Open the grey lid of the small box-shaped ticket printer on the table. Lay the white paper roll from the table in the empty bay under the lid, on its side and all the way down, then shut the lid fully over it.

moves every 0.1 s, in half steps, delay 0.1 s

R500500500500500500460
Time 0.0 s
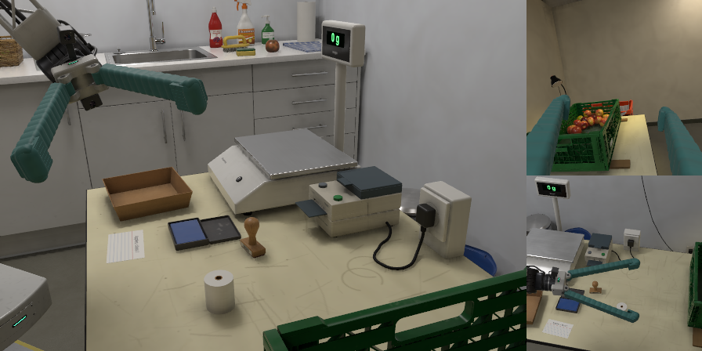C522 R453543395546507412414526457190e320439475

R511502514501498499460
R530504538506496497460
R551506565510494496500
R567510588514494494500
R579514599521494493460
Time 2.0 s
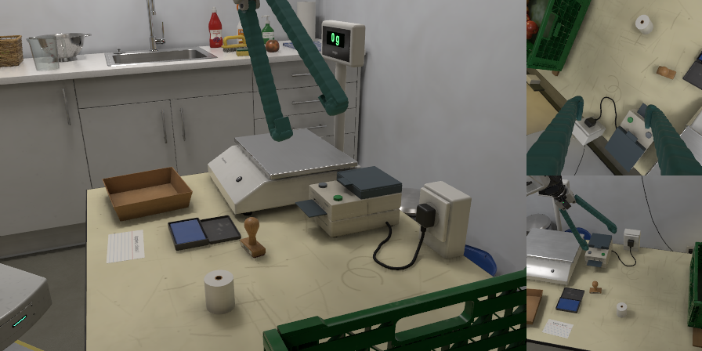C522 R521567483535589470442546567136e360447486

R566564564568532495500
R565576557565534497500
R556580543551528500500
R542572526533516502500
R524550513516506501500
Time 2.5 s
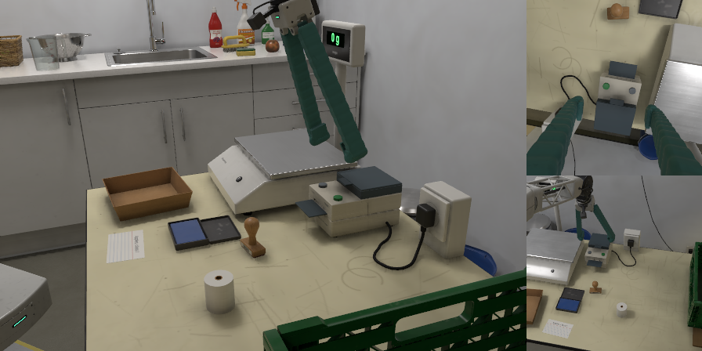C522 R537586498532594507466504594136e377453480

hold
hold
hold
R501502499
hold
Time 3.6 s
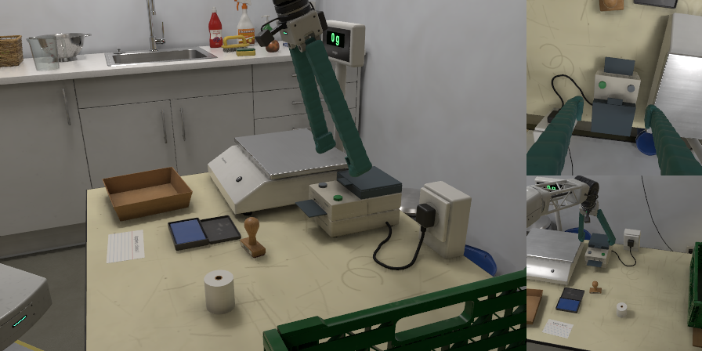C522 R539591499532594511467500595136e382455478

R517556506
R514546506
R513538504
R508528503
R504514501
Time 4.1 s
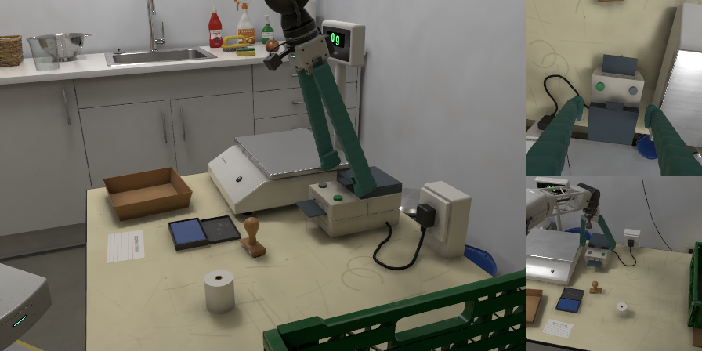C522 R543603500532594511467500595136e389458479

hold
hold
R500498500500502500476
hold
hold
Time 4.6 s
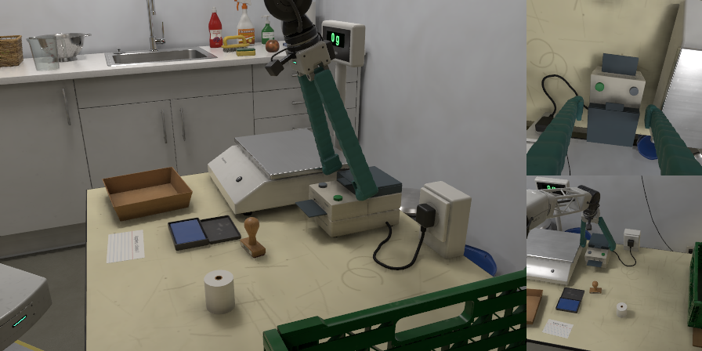C522 R543605501532594511468500595136e390459480

hold
hold
hold
hold
hold
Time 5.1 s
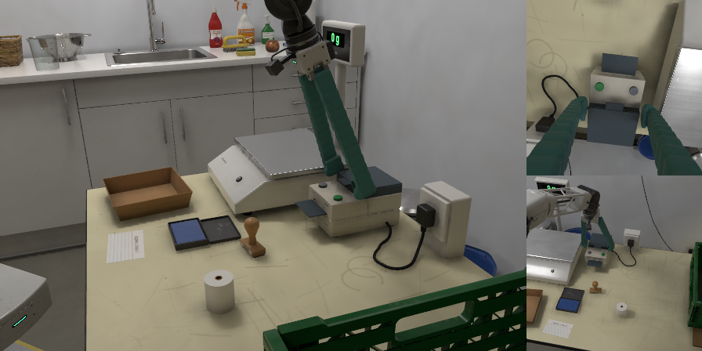C522 R543605500532594511468500595116e390459480

R500500500
R500500500500500500496
hold
hold
hold
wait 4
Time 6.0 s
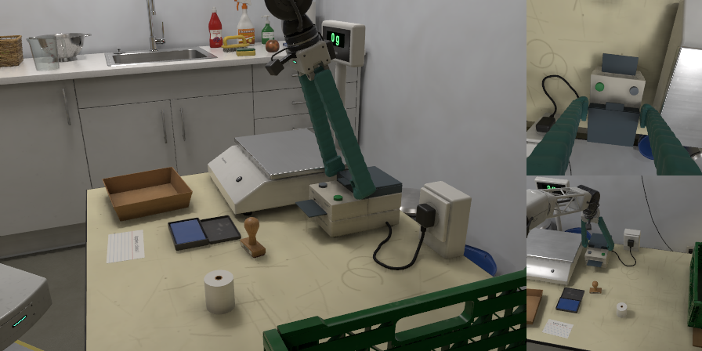C522 R543605500532594510468500595115e390459480

R503486500501500499500
R508472503
R517452506501500499500
R525446509501500496500
R537444511
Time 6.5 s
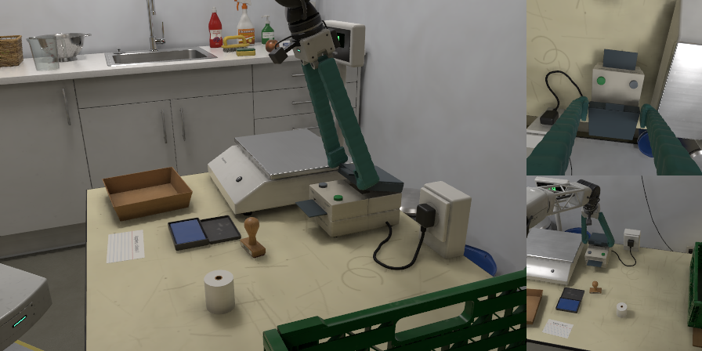C522 R545599501532594511468500595115e390459480

R544450516503500494500
R551458517503500494500
R555464519
R559472520501500493500
R562480520501500493500
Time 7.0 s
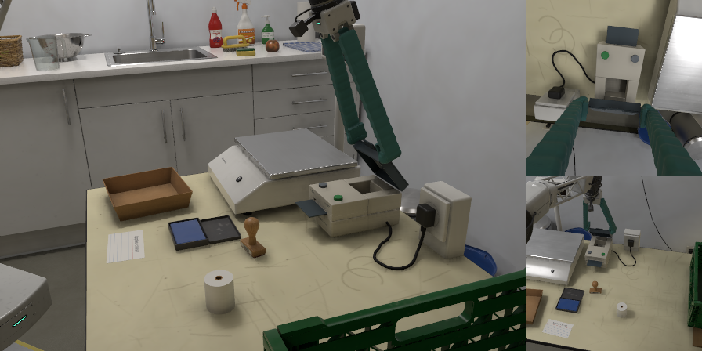C522 R558586505534593511468500595115e395462481

R564490521501498493500
R562496520503498494500
R551504517503500494500
R538508513503500494514
R523510509
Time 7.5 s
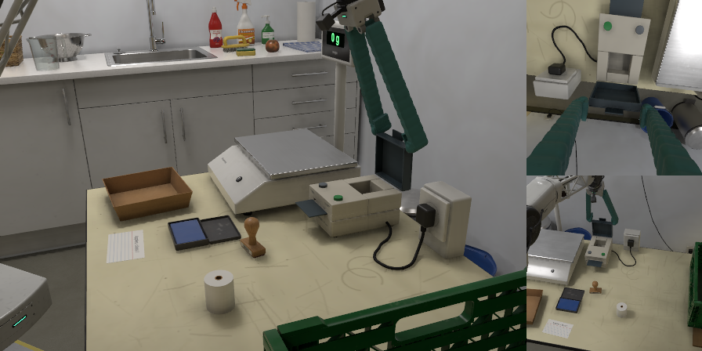C522 R572583510537592512468500595115e406468484

R508508503
hold
hold
hold
hold
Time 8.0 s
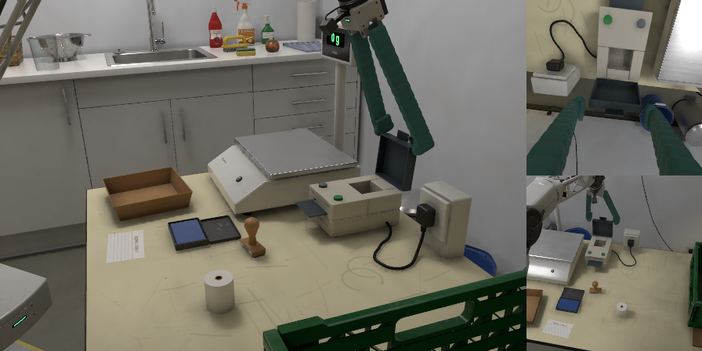C522 R574584511539591513468500595129e407469484

hold
hold
hold
R499496501
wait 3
R479488490
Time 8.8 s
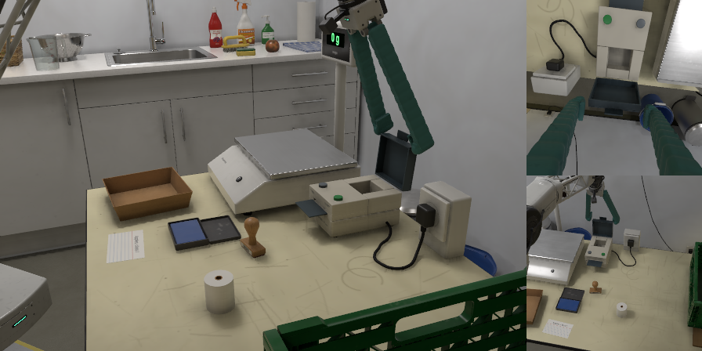C522 R574584511539591513468500595129e407469484

R453474476500500500460
R427466457501496499460
R411472442503494497460
R403476427503494497500
R401482423503492497460
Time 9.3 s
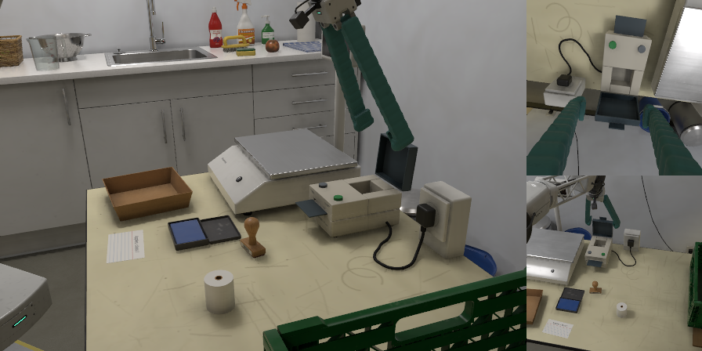C522 R558578501541590516466499594123e392460479

R404494423501490499467
R404494420501490499500
R406500419501492499500
R406504419503492497500
R406506419503490497500
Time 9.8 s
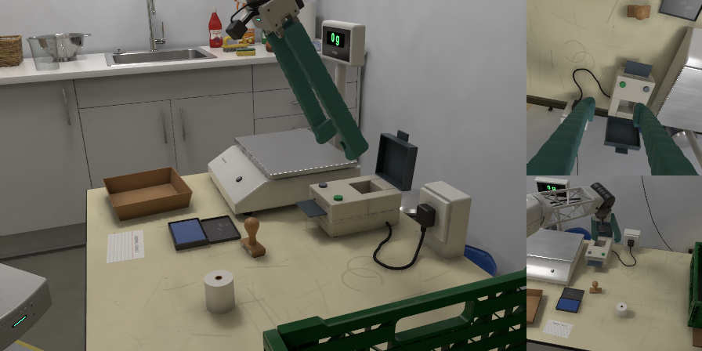C522 R533576480545586522458498591086e365448469

R407508418503490497500
R410512418501490499500
R410516418501490499500
R410520418501488496500
R410522418501488496500
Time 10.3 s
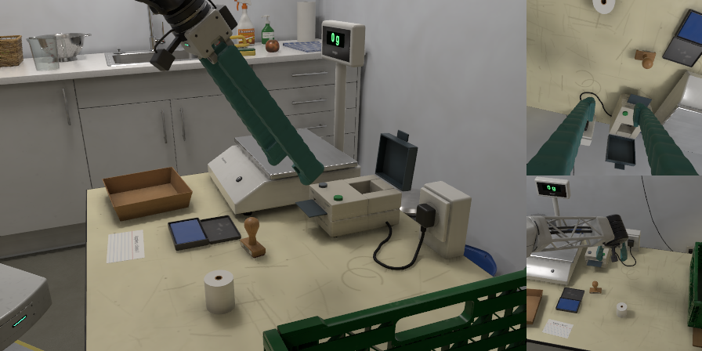C522 R509579457548582531449498586086e346443462

R413524418503490497500
R415528420501490499500
R417532422500488497500
R418536423501488496500
R421544423503488497500
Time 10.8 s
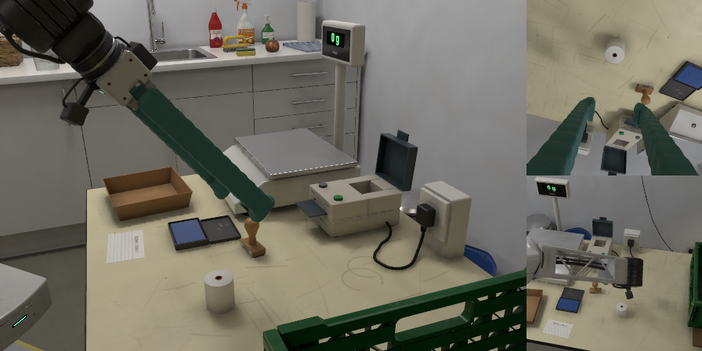C522 R486586436551577539440499580086e337442455

R423552425503488497500
R430566432503488497500
R438578440503486497500
R458582460501488499500
R480574480500492500500
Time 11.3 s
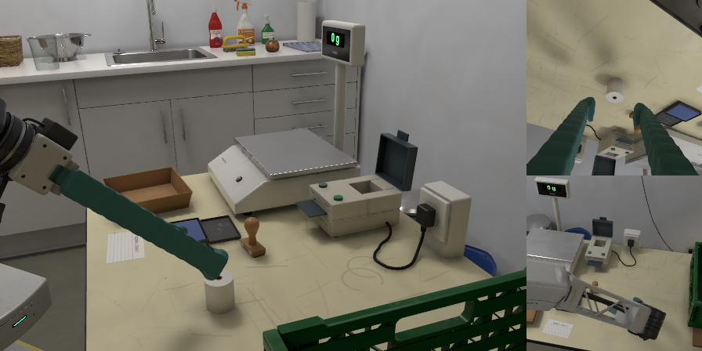C522 R468602418552571548432500574086e342445440

R494550497499494501500
R500522500
hold
hold
hold
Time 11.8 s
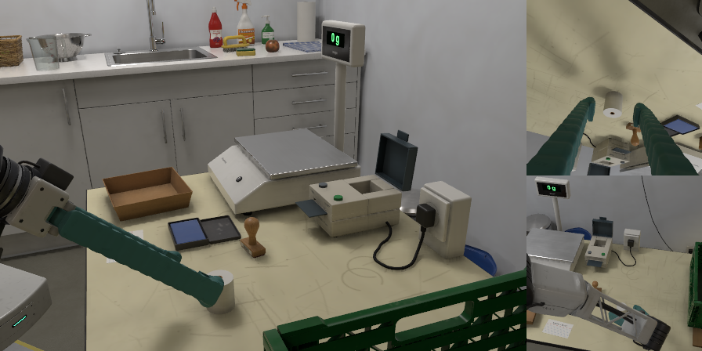C522 R466610417550570550430500571086e348448431

hold
hold
R501502499
hold
hold
hold
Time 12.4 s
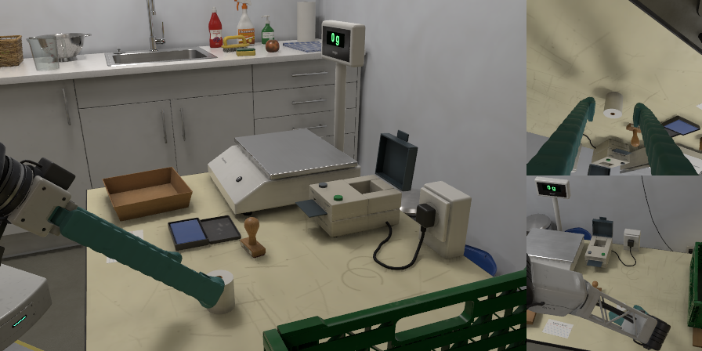C522 R467611416550571550430500571086e348448432

R515520516500500500486
R531542528
R538554536
R535546533
R527536527
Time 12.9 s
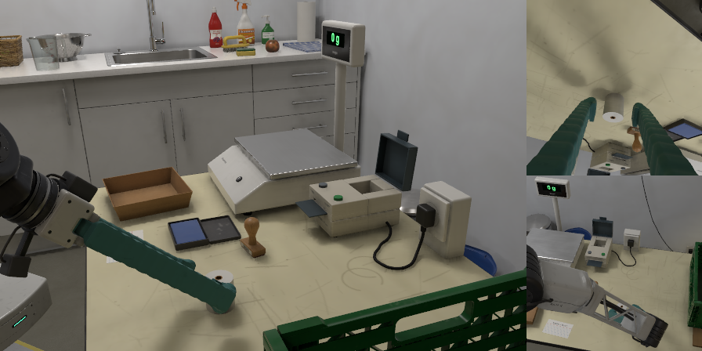C522 R472618421550571550429500571076e354450430

R517524517
R507512510
R504506504
hold
hold
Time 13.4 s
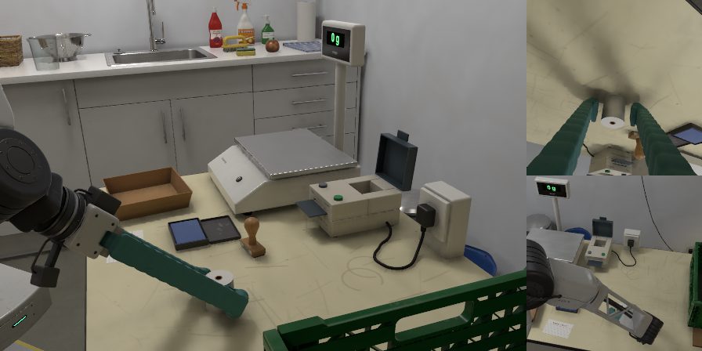C522 R476624426550571550430500571072e359452429

R500500500500500500475
hold
hold
hold
hold
hold
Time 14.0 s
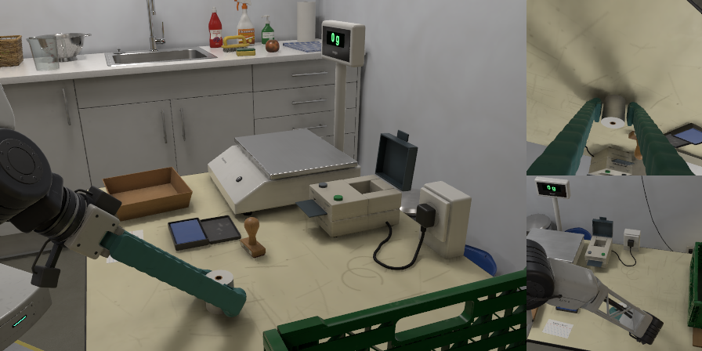C522 R476624426550571550430500571053e359452429

hold
hold
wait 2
R500486500490496504500
R499474501479492510500
R499470501467488515500
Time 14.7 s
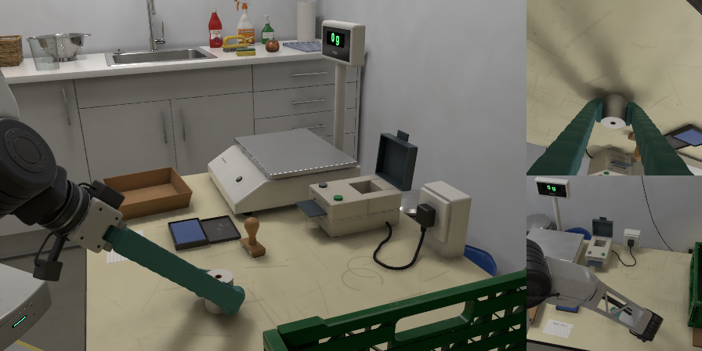C522 R476622426548574547428502569049e358451430

R500478500460486520500
R500480500456484521500
R501484499457484520500
R503488500459486518500
R501492501459486518500
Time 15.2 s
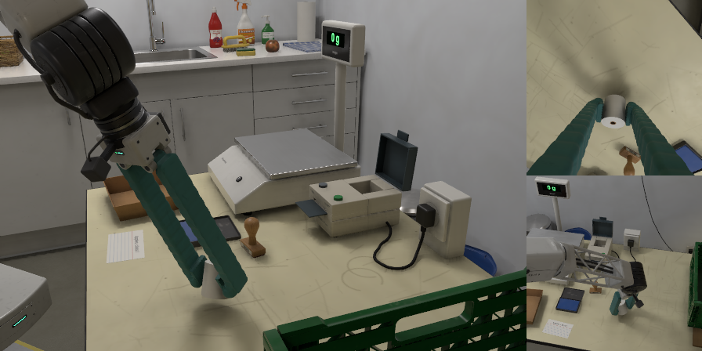C522 R476617426528594522418511556049e352446449

R499494501459484518500
R500496500460484520500
R500498500460486520500
R500500500460486520500
R500502500459484521500
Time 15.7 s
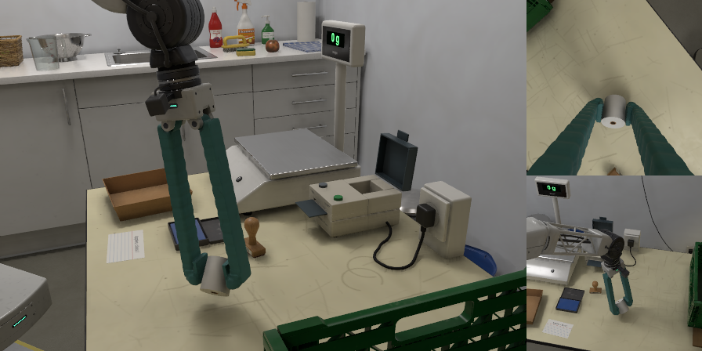C522 R476616426510599488409514540049e356446461

R500504500459484521500
R500508500456484521500
R499510499455482522500
R499516501453482524500
R499518501455484522500
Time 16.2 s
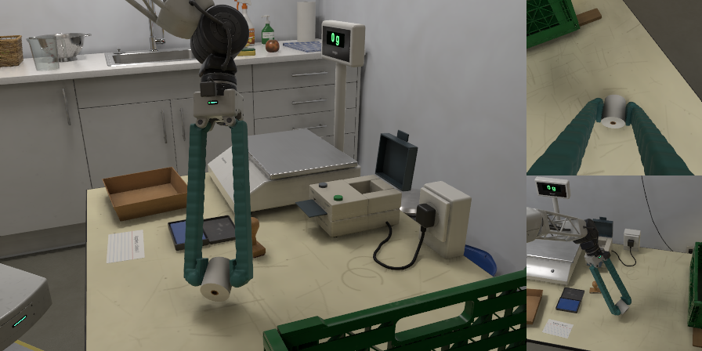C522 R476617426497587451402508520049e372451473

R501522501462486518500
R500524500473490513500
R499528499487494507500
R497520500496498504500
R497510500
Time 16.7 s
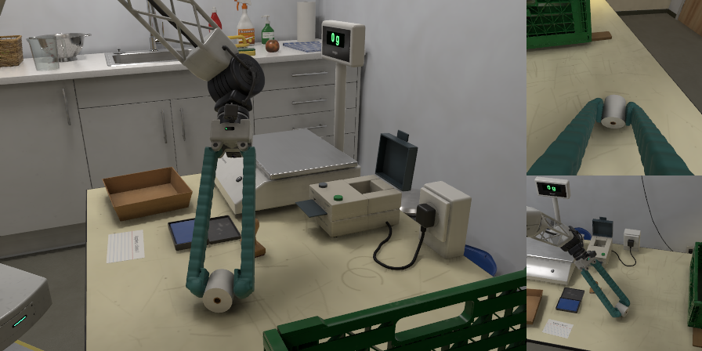C522 R477624426494571430400500509049e391460486

hold
hold
R500500500500500500519
hold
hold
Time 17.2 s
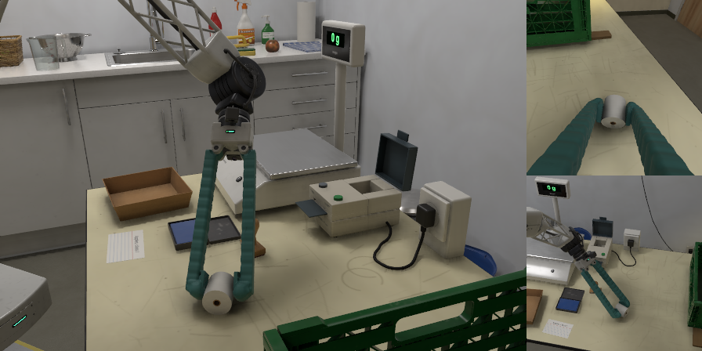C522 R476624426493571429400500510049e392460486

hold
hold
hold
R500498500500500500517
R500478503501502499500
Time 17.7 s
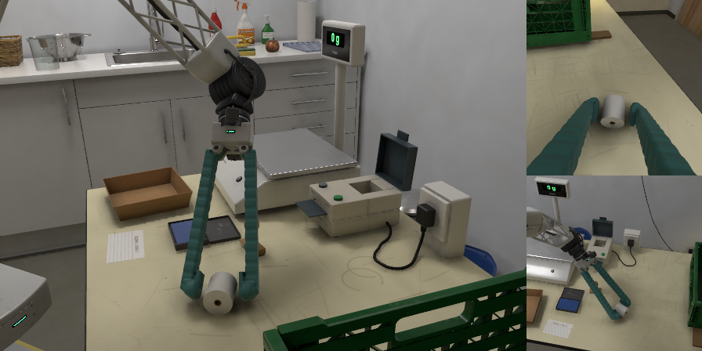C522 R476624426493571430400500510070e392460486

R500450506
R497436506509516489500
R496440504518536476500
R496450501526548469500
R497464503528550466500
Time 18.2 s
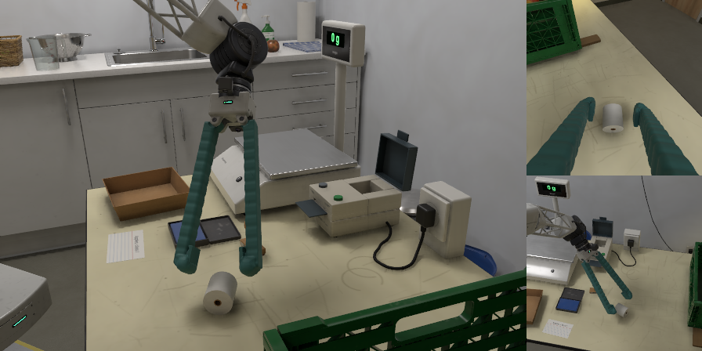C522 R476611427491578438404510527085e383456482

R497474500528550466500
R496480499528548466500
R497486497527548468500
R496488499526550466500
R497492497527550465500
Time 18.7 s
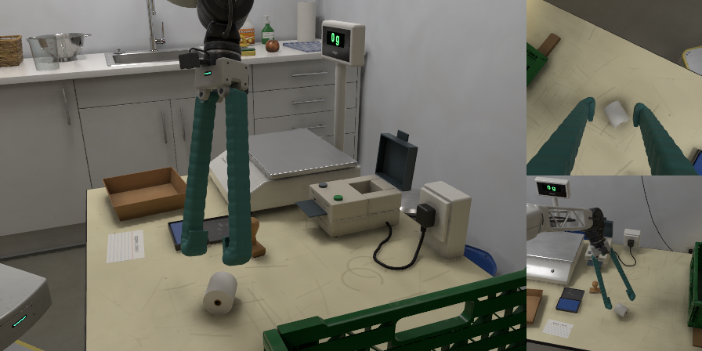C522 R475606427494593464432523570085e368449471

R497492497528548466500
R497496497528548466500
R499500499527550465500
R497500497527548465500
R499504496526548466500
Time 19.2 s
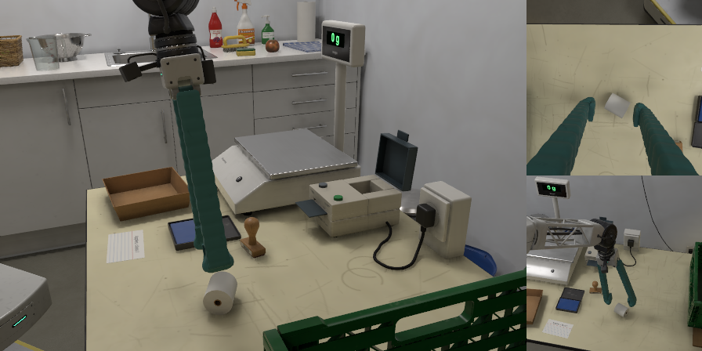C522 R475605427514598487479515596085e350444465

R500508497524542470500
R500510500518532476500
R499508499511520486500
hold
hold
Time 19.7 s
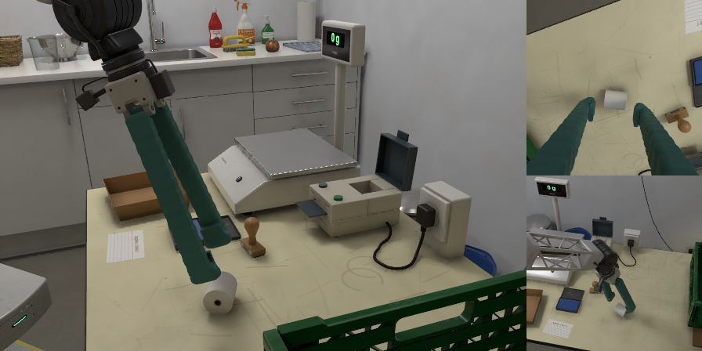C522 R474607426532595497510500600085e336441464

hold
R507516501500500500493
R513534501
R516542501
R514536500
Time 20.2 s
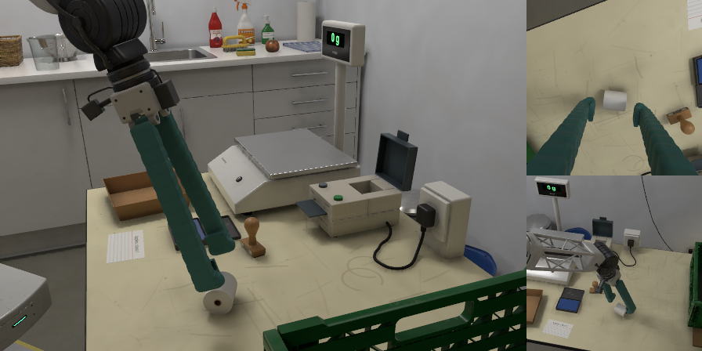C522 R476611426531595497510500600085e339442463

R511528500
R507522499
R503512500
hold
R500500500
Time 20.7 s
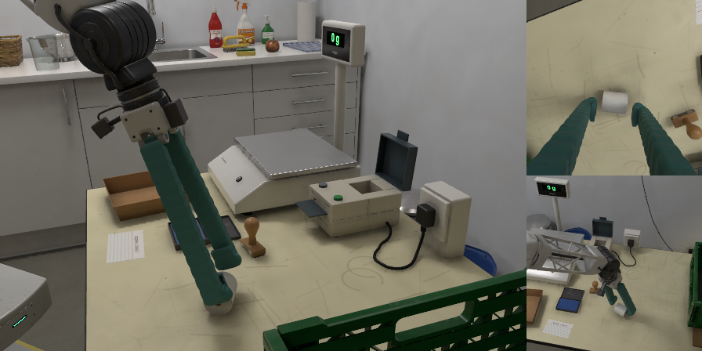C522 R478617426531595497510500600078e345443461

R500500500500500500473
hold
hold
hold
hold
hold
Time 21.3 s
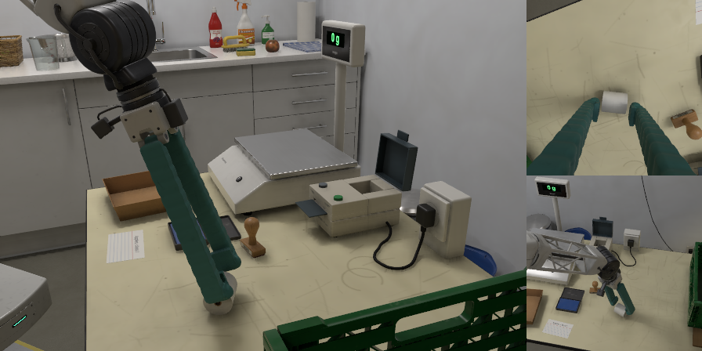C522 R478617426531595497510500600061e345443461

hold
hold
hold
hold
hold
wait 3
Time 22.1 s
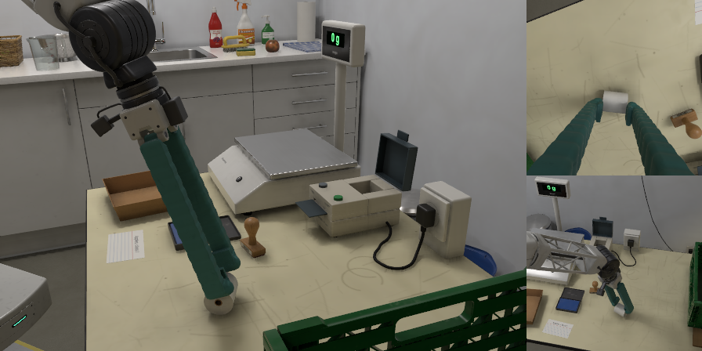C522 R478616426531595497510500600051e345443461

hold
hold
hold
hold
hold
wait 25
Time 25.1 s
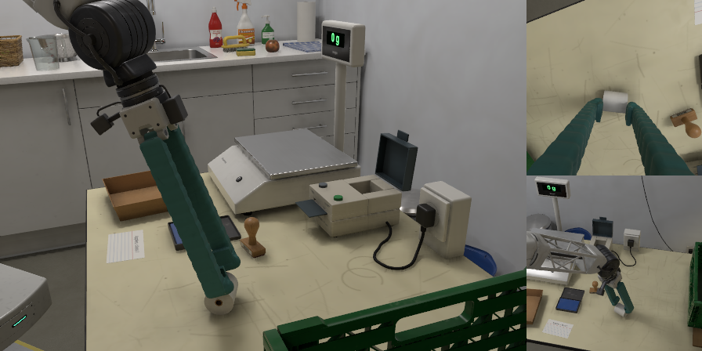C522 R478616426531595497510500600051e344443461

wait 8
R501500501
R500492500500500500527
R500484500
R500484500
R500490500
hold
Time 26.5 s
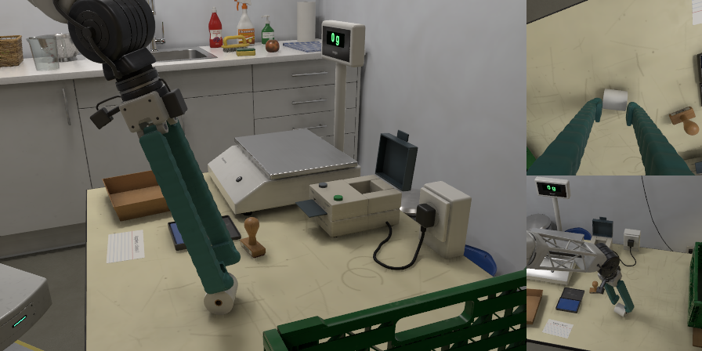C522 R478613426531595497510500600057e343442462

R500500500
hold
hold
hold
R500512500
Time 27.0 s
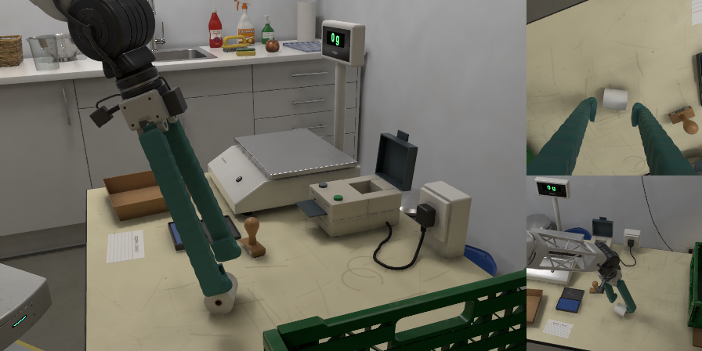C522 R478613426531595497510500600078e343442462

R501524501500498500500
R503526500
R501518501
hold
R500502500
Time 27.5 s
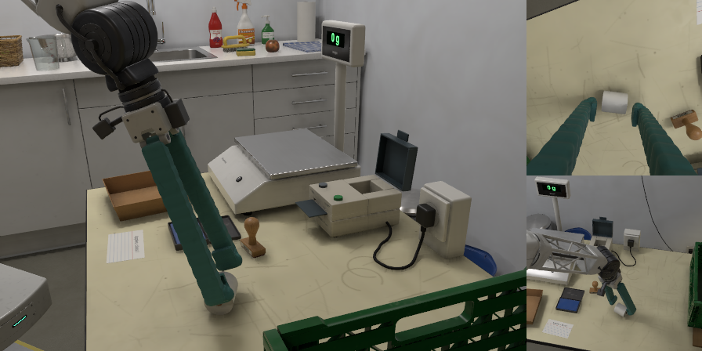C522 R479618427531595497509500600078e346443461

hold
R500500500500500500475
R500500500
hold
hold
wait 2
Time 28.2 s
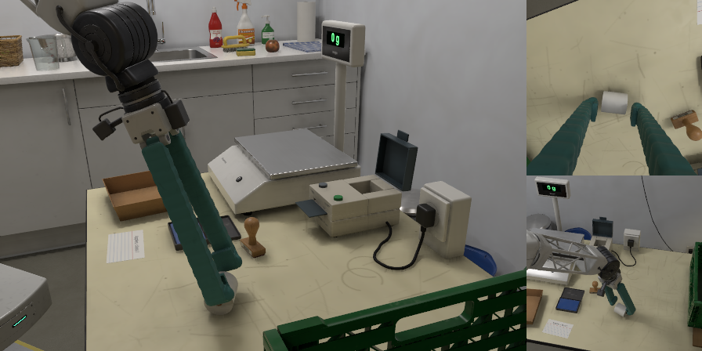C522 R479618427531595497509500600070e346443461

hold
hold
hold
R500500500500500500497
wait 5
R503474503
R507444507
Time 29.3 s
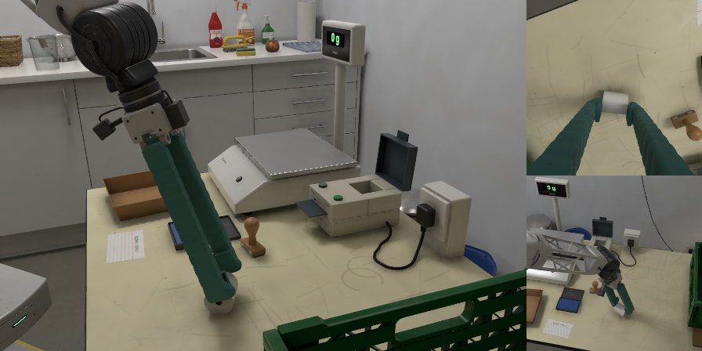C522 R479618427531595497509500600055e346443461

R518416521500496500500
R535406538501492499500
R549408555500490497500
R562418568500488497500
R572434578503486497500
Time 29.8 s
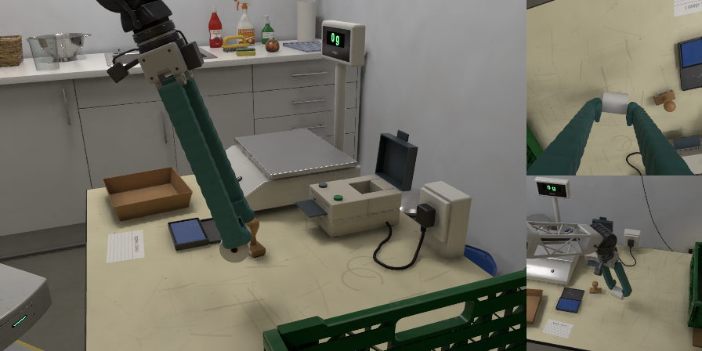C522 R487595436532595498503501600055e340442465

R576446582503484497500
R579458585503484494500
R582466588503484494500
R583474589504484496500
R584482591504484496500
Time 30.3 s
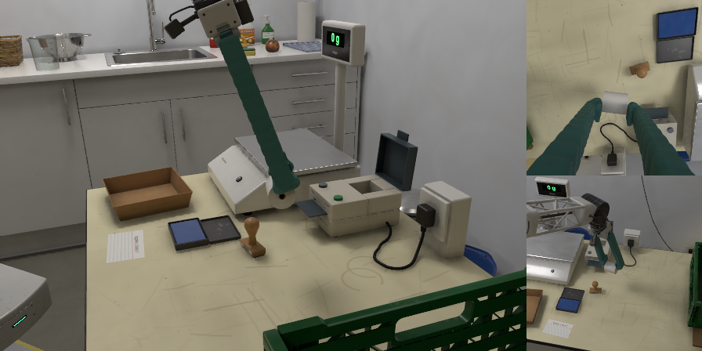C522 R506583456533594501492501600055e349443468

R587490591504484496500
R587494591504484493500
R589502589504484493500
R587508588504486496500
R589518587504486496500
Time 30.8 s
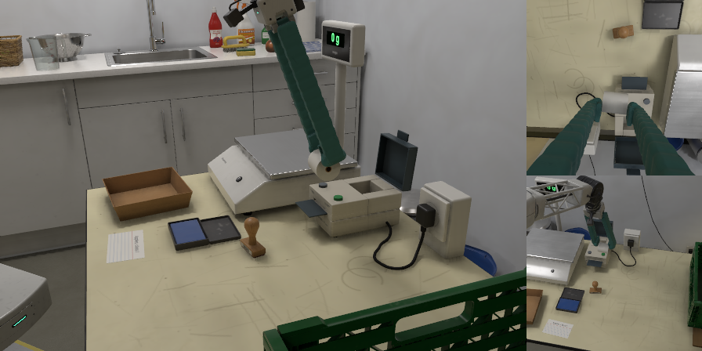C522 R528580481534594506478501598055e368449473

R587526582503486494500
R582536574504488493500
R573548563
R556548543504496496500
R537540526
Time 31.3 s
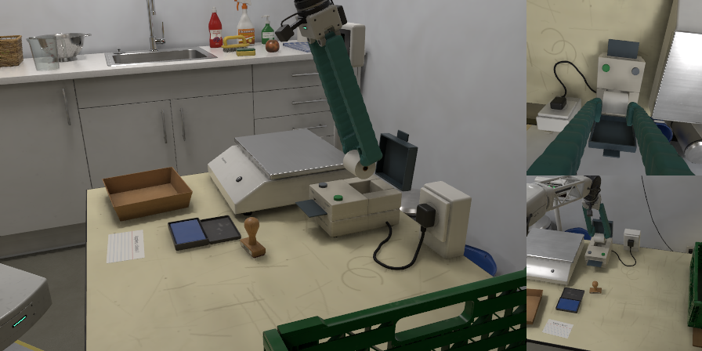C522 R551590503534593511469501595055e389459480

R517524509
hold
hold
hold
R500510497
